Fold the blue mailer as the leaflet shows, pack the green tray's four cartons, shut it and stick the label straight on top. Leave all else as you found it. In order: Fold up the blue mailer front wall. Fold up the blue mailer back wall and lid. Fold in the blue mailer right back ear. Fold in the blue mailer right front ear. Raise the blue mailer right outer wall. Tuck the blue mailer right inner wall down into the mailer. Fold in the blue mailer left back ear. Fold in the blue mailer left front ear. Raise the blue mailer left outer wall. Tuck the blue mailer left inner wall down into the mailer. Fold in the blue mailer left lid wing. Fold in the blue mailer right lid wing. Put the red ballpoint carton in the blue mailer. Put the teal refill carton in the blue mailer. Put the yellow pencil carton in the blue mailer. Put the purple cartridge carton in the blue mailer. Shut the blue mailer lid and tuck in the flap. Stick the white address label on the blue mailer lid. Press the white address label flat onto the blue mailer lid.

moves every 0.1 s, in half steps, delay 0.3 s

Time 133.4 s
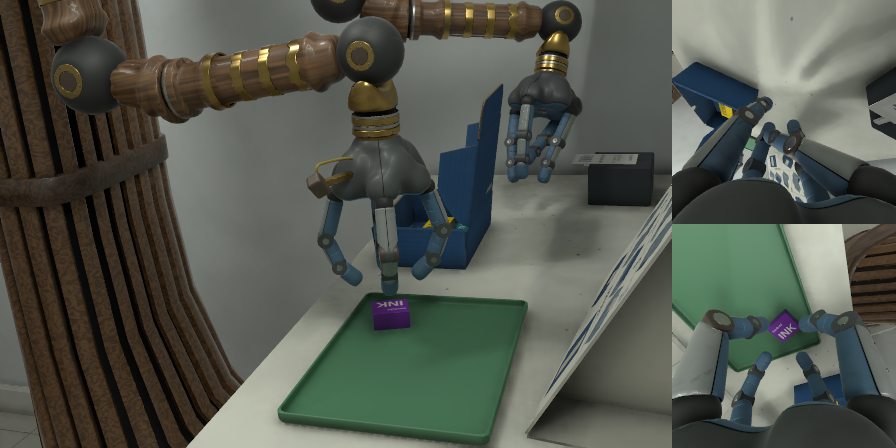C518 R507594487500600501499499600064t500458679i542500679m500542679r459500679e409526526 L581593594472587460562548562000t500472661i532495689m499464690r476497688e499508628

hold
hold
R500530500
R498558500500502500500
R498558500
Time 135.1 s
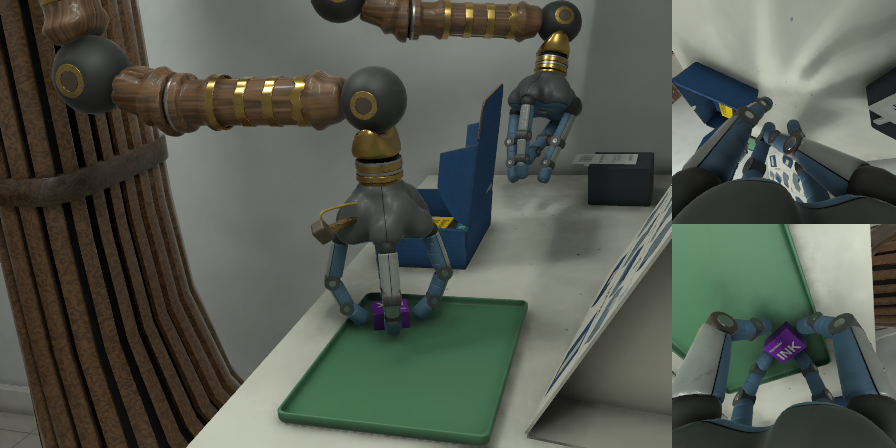C518 R507608488500600500501500600054t500463679i537500679m500536679r463500679e410526526 L581593594472587460562548562000t500472661i532495689m499464690r476497688e499508628

Rt500504499i494500498m500494498r505500499
Rt500506498i489500496m500490496r510500496
hold
Rt500505497i488501495m500490495r511501495
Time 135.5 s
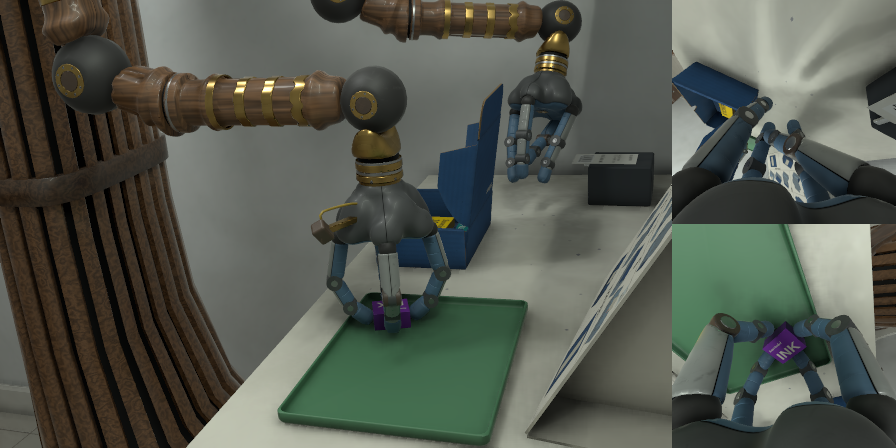C518 R507608488500600500501500600044t500467678i533500678m500531678r467500677e410526526 L581593594472587460562548562000t500472661i532495689m499464690r476497688e499508628

Rt500505498i487501495m500489495r513501495
Rt500505498i487501494
Rm500490495
hold
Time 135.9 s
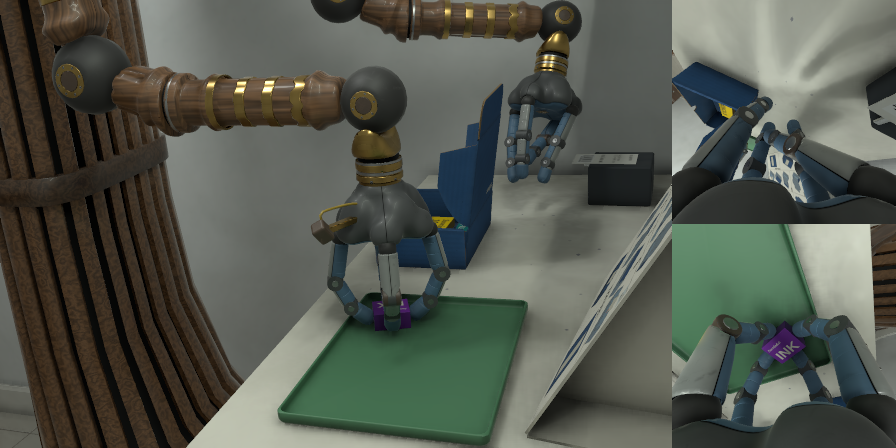C518 R507608488500600500501500600038t500471676i531499677m500528677r468499677e410526526 L581593594472587460562548562000t500472661i532495689m499464690r476497688e499508628

R498494500
R498478500
R498462500
R498464500
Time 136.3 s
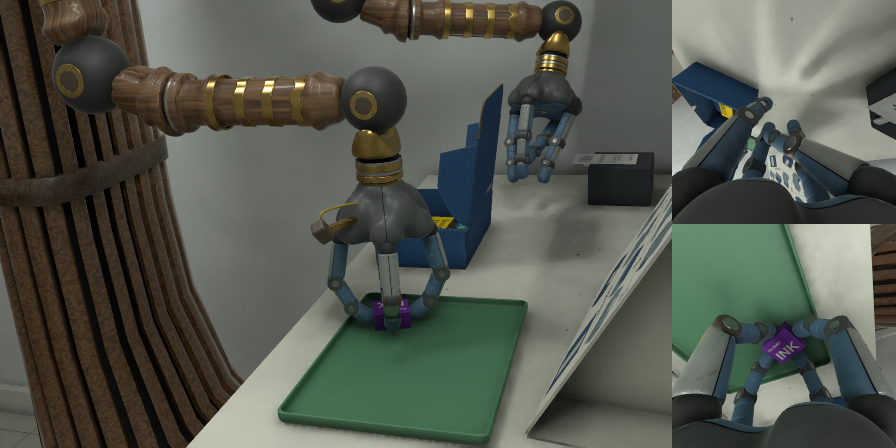C518 R507608488500600500501500600037t500471677i531499677m500528677r468499677e410526526 L581593594472587460562548562000t500472661i532495689m499464690r476497688e499508628

R498476500
R498488500
hold
hold
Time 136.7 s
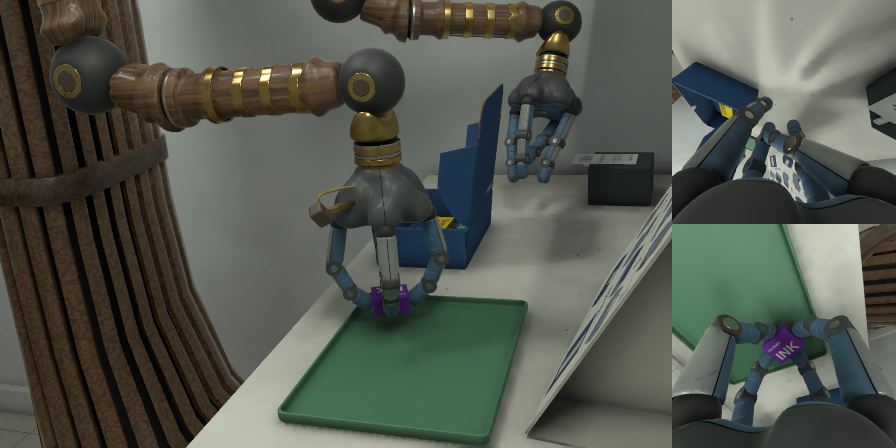C518 R507603488500600500501500600037t500471677i531499677m500528677r468499677e409526525 L581593594472587460562548562000t500472661i532495689m499464690r476497688e499508628

R498460502
R499422508500502500500
R496422537500510500500i488502494r513502494
R491444567500518500500
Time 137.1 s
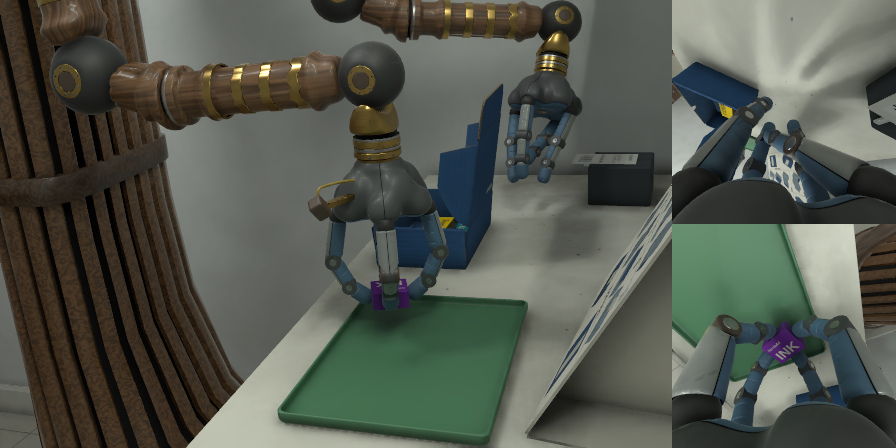C518 R507601488500600500501500600037t500471677i531499677m500528677r468499677e409526526 L581593594472587460562548562000t500472661i532495689m499464690r476497688e499508628

R489468590500522502500
R490486602500526502500
R493496605500526502500
R497498605502524500500
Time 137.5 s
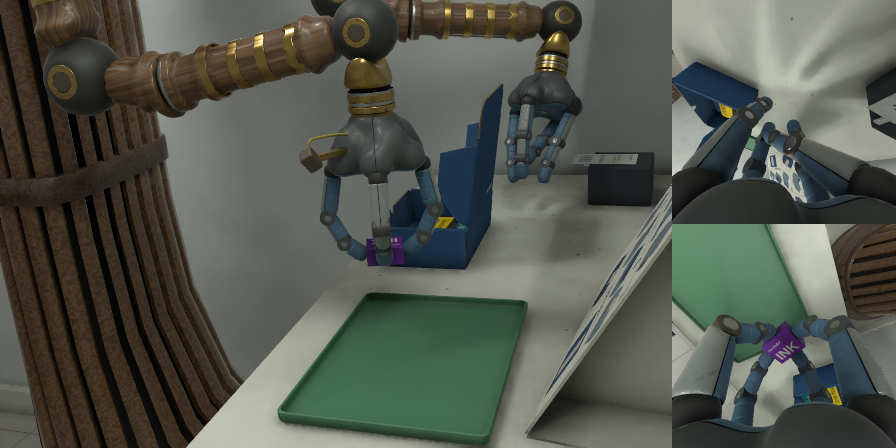C518 R506588493501600500506500600037t500471677i531499677m500528676r468499677e406526526 L581593594471587460562548562000t500472661i532495689m499464690r476497688e499508628

R507500604502518500500
R516500601502514500500
R526500600502508500500
R530502599502504500500
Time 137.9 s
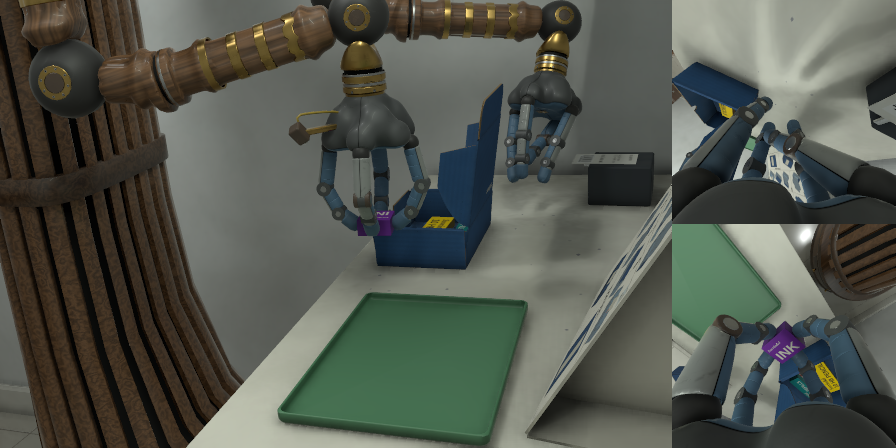C518 R505585515500600499524501597037t500471677i531499677m500528677r468499677e401526526 L581593594472587460562548562000t500472661i532495689m499464690r476497688e499508628

R534502599502504500500
R536502597502504500500i488502495
R539504588e554492539
R542504578502502500500
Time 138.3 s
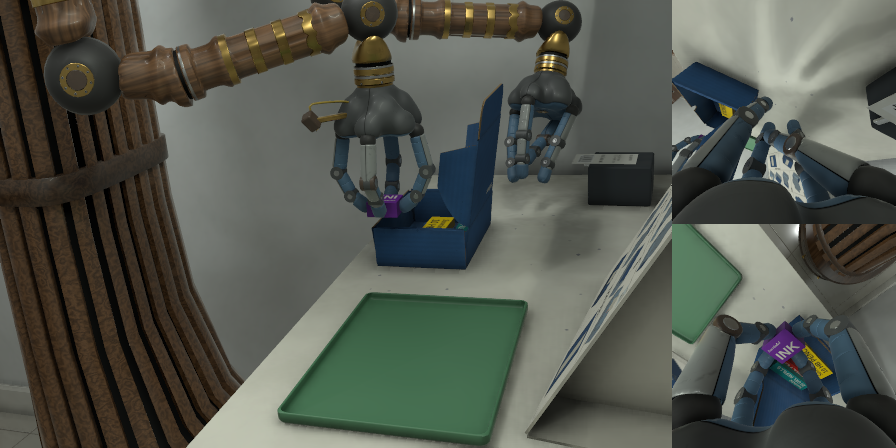C518 R511585539500600499533501594037t500471677i531499677m500528677r468499677e407526530 L581593594472587460562548562000t500472661i532495689m499464690r476497688e499508628

R543504570
R541504548
R527504525t500504498
R516500514500500498500
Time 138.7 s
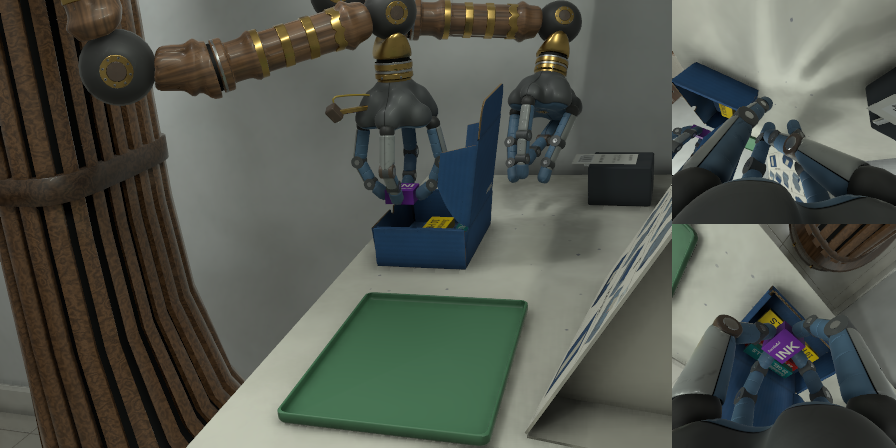C518 R519587559500600500536500593037t500471677i531499677m500528677r468499677e418524537 L581593594472587460562548562000t500472661i532495689m499464690r476497688e499508628

hold
hold
hold
R498498500
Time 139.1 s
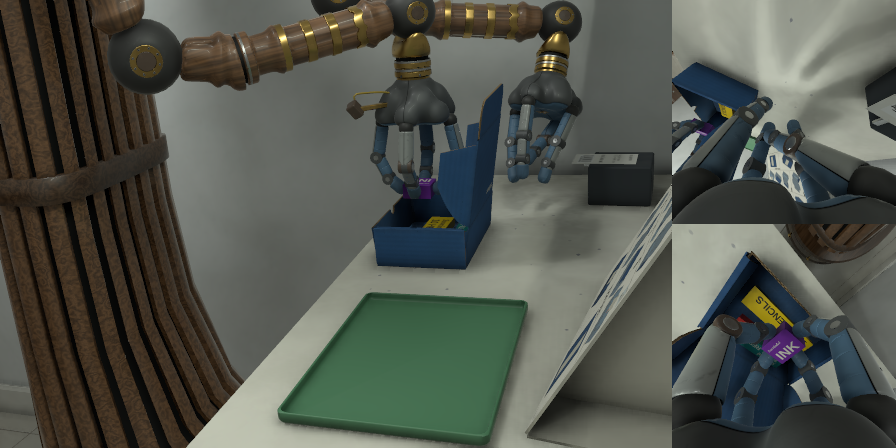C518 R527588567499600500536501593037t500471676i531499677m500528677r468499677e425522542 L581593594472587460562548562000t500472661i532495689m499464690r476497688e499508628

R500504500
R510528495
R519552490m500490496
R513564493
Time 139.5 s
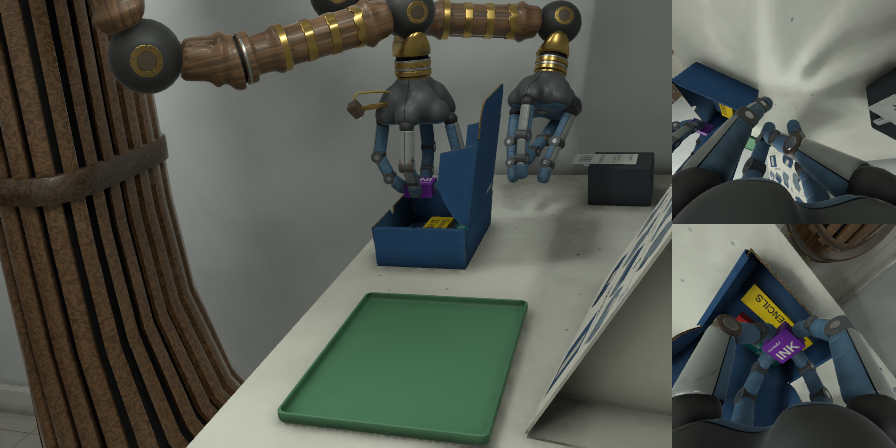C518 R527587567500600500536500593037t500471676i531499677m500528677r468499677e425522542 L581593594472587460562548562000t500472661i532495689m499464690r476497688e499508628

R504562498
R498544498
R496524498t500503498i490501496m500492496r510501495
R496510498t500501500i497500499m500497499r503500499
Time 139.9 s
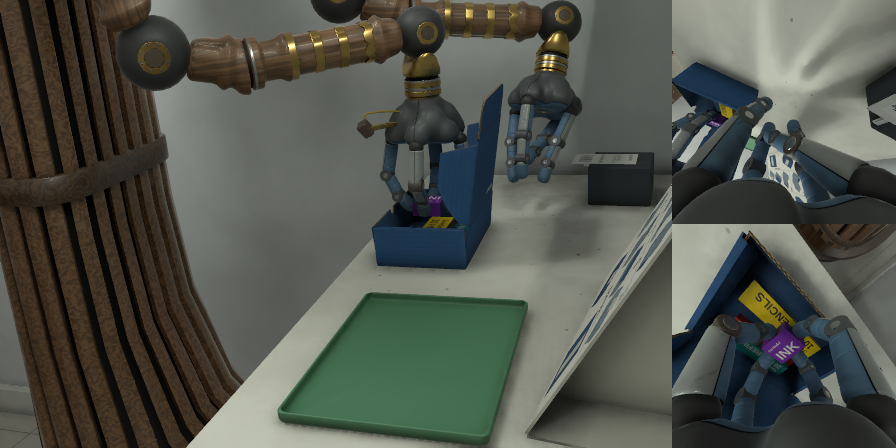C518 R530597566499600500536501593037t500471676i531499677m500528677r468500677e428521543 L581593594472587460562548562000t500472661i532495689m499464690r476497688e499508628

Rt500499500i500500499m500501500r499500501
R498506498t500499500i501500500r498500501
R498502498
R496482498
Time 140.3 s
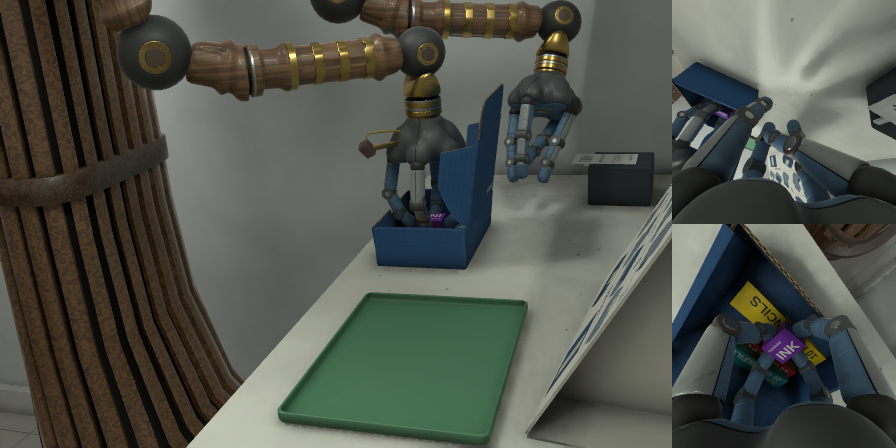C518 R530604566501600499536500593038t500470676i531499677m501528677r469499677e428521543 L581593594472587460562548562000t500472661i532495689m499464690r476497688e499508628

R496456498
R490432501m499500500
R484420504500496500500t500495502i502501501m499503502r498501501
R490408497498478496500t500499501i498501499m500499500r503501499
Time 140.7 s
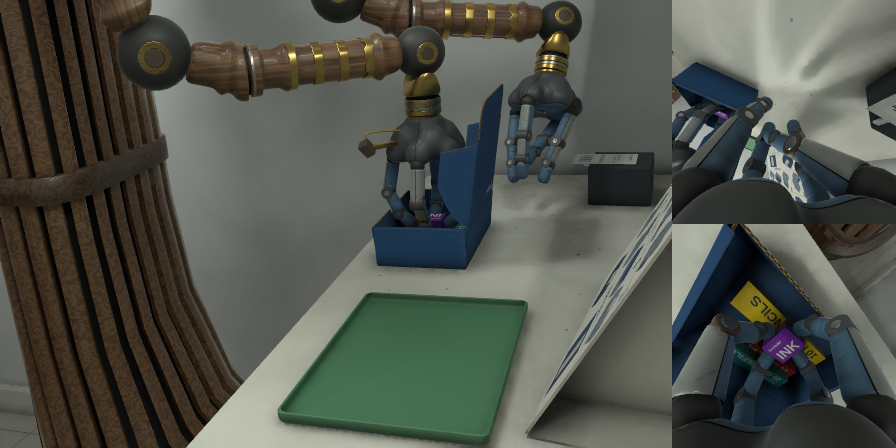C518 R530602566500600499536500593041t500469677i533499678m501530677r467499678e428521543 L581593594471587460562548562000t500472661i532495689m499464690r476497688e499508628

R501400488493458493500t500503499i493501497m500493497r508500497
R509396485491448491500t500509496i487500494m500487494r514500494
R512396485491448489500t500499502i502500502m500504502r498500502e509496509
R523398486489452487500t500496502i505500503m500505503r495500503
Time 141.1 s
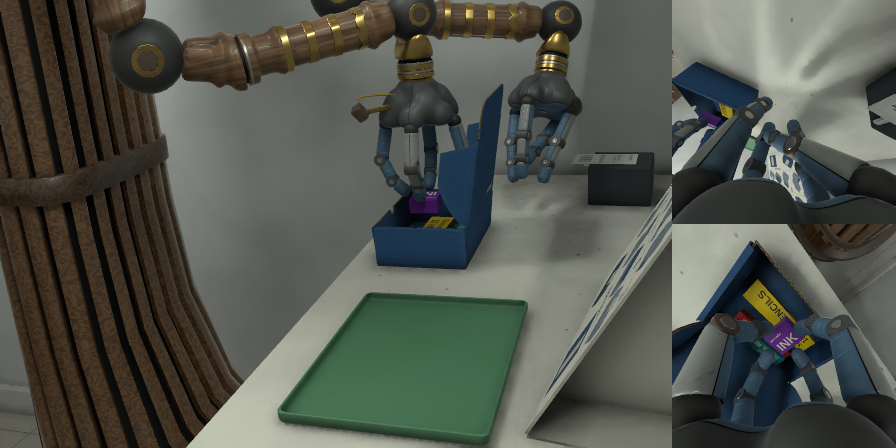C518 R528588566502600500533500594045t500467678i533499678m500531678r466500678e425522541 L581593594471587460562548562000t500472661i532495689m499464690r476497688e499508628

R533402489484454486500t500500501i500500501m500500501r500500501
R543404489482456484500t500499501i503500502m500504502r497500502
R547410489484460482500r497500501
R553432484486472481500
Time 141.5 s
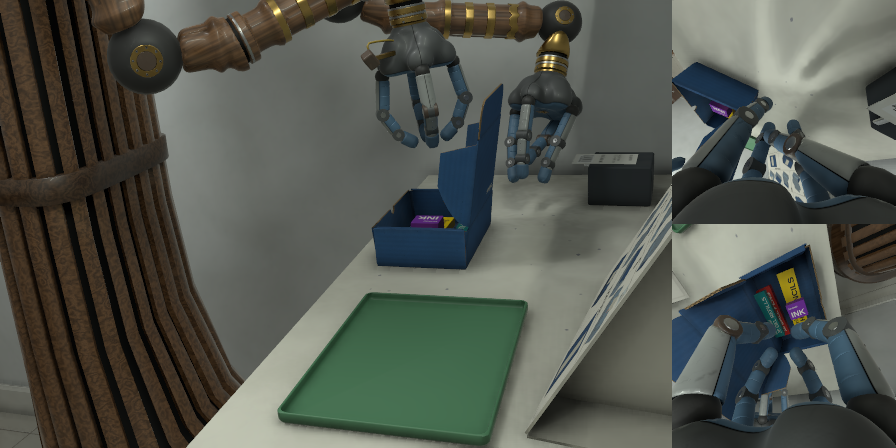C518 R532563563513599495493506600040t500469678i530500677m500528677r471500677e425522542 L581593594471587460562548562000t500472661i532495689m499464690r476497688e499508628

R554460480486482481500m500502500
R554482478490490483500
R548498481494498484500
R535504484495500488500
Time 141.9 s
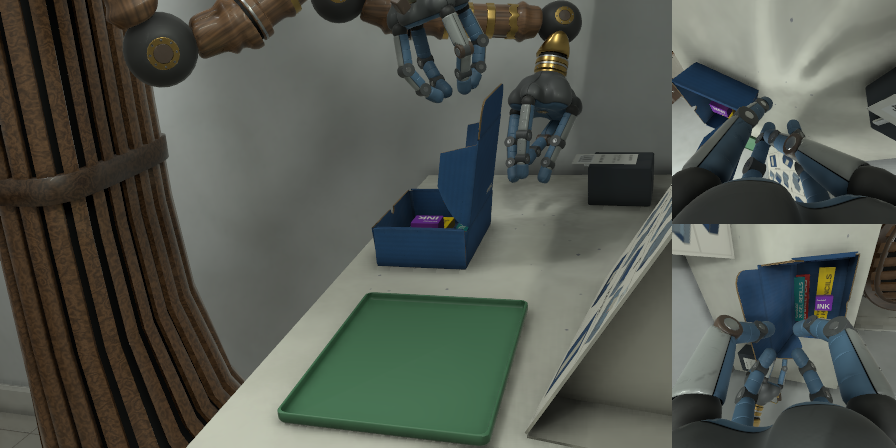C518 R543545560528596489467520592043t500468679i532500679m500531679r468500678e431520544 L581593594471587460562548562000t500472661i532495689m499464690r476497688e499508628

R519502490497500490500
R508500495
hold
hold
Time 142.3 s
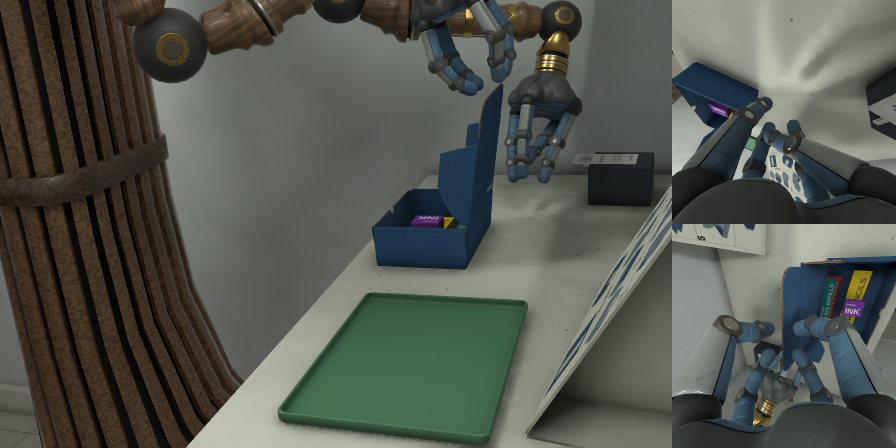C518 R555543556537592485465529589044t500468679i532500679m500532679r468500679e434519544 L581593594472587460562548562000t500472661i532495689m499464690r476497688e499508628

hold
R494520499497500494500t500501500i499500500
R490540501495500488500t500506498i492500497m500493497r507500497
R488540501495500488500t500502500i497500500m500498500r501500500
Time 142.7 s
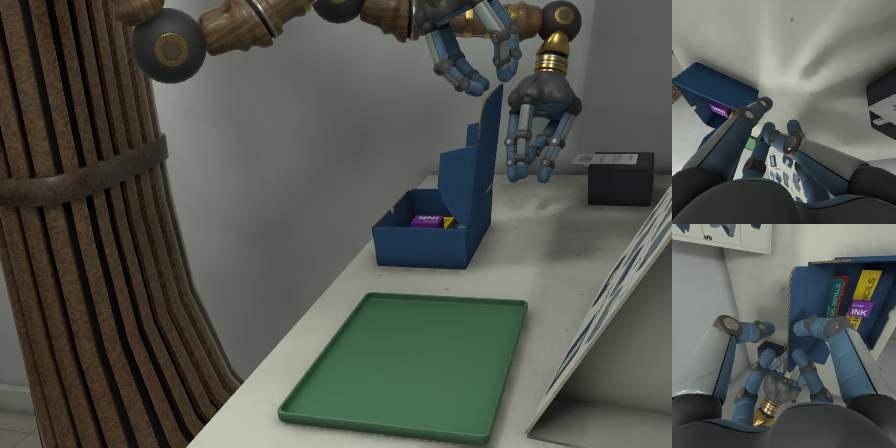C518 R556544556540591485466530589044t500468679i532500679m500532679r468500679e434519543 L581593594472587460562548562000t500472661i532495689m499464690r476497688e499508628

R492526501497500490500t500506500i494500500m500494501r506500501
R494512499t500510501i490500501m500491502r508500502
Rt500511500i489500500m500489500r511500500
Rt500504498i493500497m500493497r507500497
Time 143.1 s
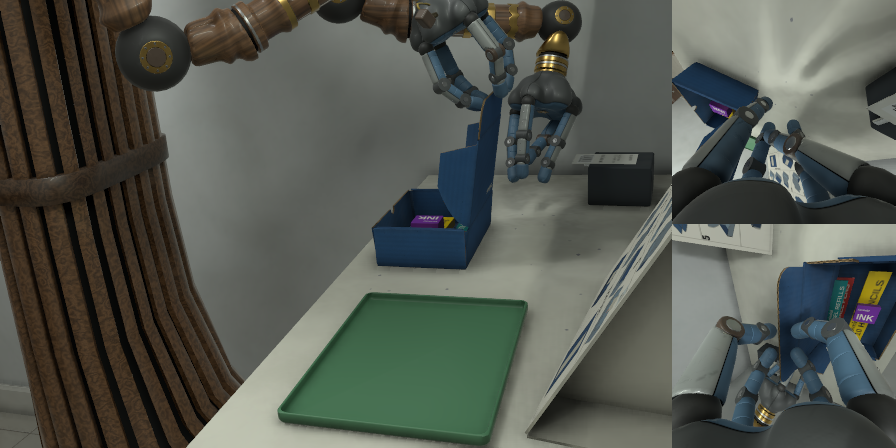C518 R555550556545587482468535588037t500471678i528500678m500529678r471500678e428521541 L581593594472587460562548562000t500472661i532495689m499464690r476497688e499508628

Rt500511493i483500490m500483490r517500490
Rt500519487i473500481m499473481r526500482
R498498498t500522486i470499479m499470479r529500480
Rm498475482
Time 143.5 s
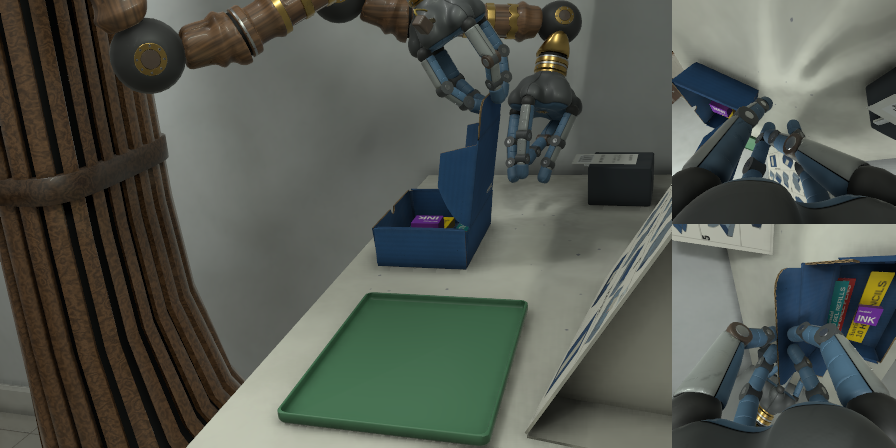C518 R555551556546587482468535588021t500479679i520500679m501520679r480500678e426522541 L581593594472587460562548562000t500472661i532495689m499464690r476497688e499508628

Rt500515490r522503484
Rm499476483
R494498501t500514491
R481500506499500494500m499476482r521502485
